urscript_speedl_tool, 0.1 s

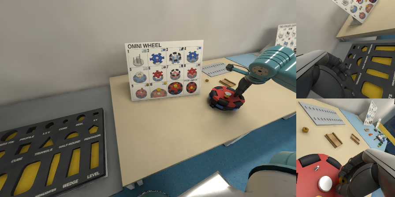R 442 322 367, 1 100 2, 80 -2 60, 12, tips 15 33 124, 24 61 125, 6 60 125. L -429 237 10, 0 100 0, -22 0 -98, 31, tips 15 -24 125, 24 -70 126, 6 -70 125. Base. Head -23 44. Camera 410, 0 70 72, 100 0 0

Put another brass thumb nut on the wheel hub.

speedl(in_tool([0.003, -0.003, -0.008, -0.01, -0.02, 0.54]), a=5) # right
rq_move(255) # right
set_thumb([0.000, 0.000, 0.000]) # right
set_index([0.000, 0.000, 0.000]) # right
set_middle([0.000, 0.000, 0.000]) # right
speedl(in_tool([0.000, 0.000, 0.000, 0.00, 0.00, 0.00]), a=5) # left
rq_move(172) # left
set_thumb([0.000, 0.000, 0.000]) # left
set_index([0.000, 0.000, 0.000]) # left
set_middle([0.000, 0.000, 0.000]) # left
set_base([0.000, 0.000, 0.00])
set_head([0.00, 0.00])
